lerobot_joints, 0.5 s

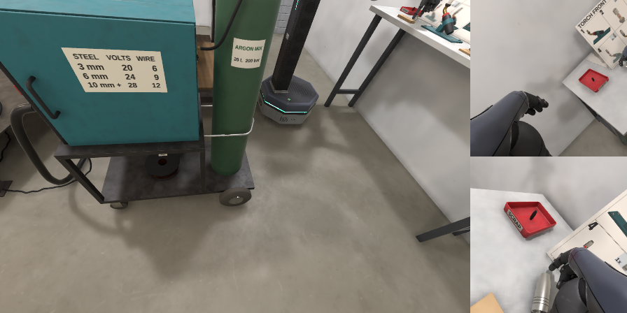R joints -17 30 33 81 9 -77 -42, 581 -181 907, 3 2 -100, 90 43 4, 53, tips 15 0 124, 15 93 126, 6 43 74, -10 40 66, -21 39 60. L joints -44 92 51 113 -69 -115 -64, 440 203 1231, 0 0 -100, -99 17 0, 96, tips 15 12 123, 21 -106 124, 4 -106 125, -13 -107 122, -28 -104 102. Torso joints 655. Base. Camera -824 -1504 1193, 17 60 -78, 98 -13 12
{"right_j1.pos": -17.2, "right_j2.pos": 30.3, "right_j3.pos": 33.0, "right_j4.pos": 81.2, "right_j5.pos": 9.4, "right_j6.pos": -77.1, "right_j7.pos": -41.5, "right_grip.pos": 55, "right_thumb_x.pos": 14.9, "right_thumb_y.pos": 0.1, "right_thumb_z.pos": 124.4, "right_index_x.pos": 15.2, "right_index_y.pos": 93.2, "right_index_z.pos": 125.6, "right_middle_x.pos": 6.2, "right_middle_y.pos": 43.3, "right_middle_z.pos": 73.7, "right_ring_x.pos": -10.0, "right_ring_y.pos": 40.1, "right_ring_z.pos": 66.2, "right_little_x.pos": -21.1, "right_little_y.pos": 38.8, "right_little_z.pos": 59.7, "left_j1.pos": -44.2, "left_j2.pos": 92.4, "left_j3.pos": 50.7, "left_j4.pos": 113.1, "left_j5.pos": -68.9, "left_j6.pos": -114.6, "left_j7.pos": -64.4, "left_grip.pos": 100, "left_thumb_x.pos": 15.0, "left_thumb_y.pos": 12.0, "left_thumb_z.pos": 123.1, "left_index_x.pos": 21.1, "left_index_y.pos": -105.7, "left_index_z.pos": 124.2, "left_middle_x.pos": 4.0, "left_middle_y.pos": -106.2, "left_middle_z.pos": 125.3, "left_ring_x.pos": -12.5, "left_ring_y.pos": -106.9, "left_ring_z.pos": 121.5, "left_little_x.pos": -28.1, "left_little_y.pos": -104.4, "left_little_z.pos": 102.2, "t1.pos": 654.7, "forward.pos": 0.0, "left.pos": 0.0, "turn_left.pos": 0.0}

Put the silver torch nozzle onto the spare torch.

{"right_j1.pos": -24.6, "right_j2.pos": 28.1, "right_j3.pos": 33.5, "right_j4.pos": 85.9, "right_j5.pos": -5.5, "right_j6.pos": -72.2, "right_j7.pos": -15.3, "right_grip.pos": 55, "right_thumb_x.pos": 15.0, "right_thumb_y.pos": 0.2, "right_thumb_z.pos": 124.4, "right_index_x.pos": 15.2, "right_index_y.pos": 93.2, "right_index_z.pos": 125.6, "right_middle_x.pos": 6.2, "right_middle_y.pos": 43.3, "right_middle_z.pos": 73.8, "right_ring_x.pos": -10.1, "right_ring_y.pos": 40.2, "right_ring_z.pos": 65.6, "right_little_x.pos": -20.8, "right_little_y.pos": 38.7, "right_little_z.pos": 59.7, "left_j1.pos": -44.2, "left_j2.pos": 92.4, "left_j3.pos": 50.7, "left_j4.pos": 113.1, "left_j5.pos": -68.9, "left_j6.pos": -114.6, "left_j7.pos": -64.4, "left_grip.pos": 100, "left_thumb_x.pos": 15.0, "left_thumb_y.pos": 12.0, "left_thumb_z.pos": 123.1, "left_index_x.pos": 21.1, "left_index_y.pos": -105.7, "left_index_z.pos": 124.2, "left_middle_x.pos": 4.0, "left_middle_y.pos": -106.2, "left_middle_z.pos": 125.3, "left_ring_x.pos": -12.5, "left_ring_y.pos": -106.9, "left_ring_z.pos": 121.5, "left_little_x.pos": -28.1, "left_little_y.pos": -104.4, "left_little_z.pos": 102.2, "t1.pos": 654.7, "forward.pos": -0.1, "left.pos": 0.0, "turn_left.pos": 0.0}
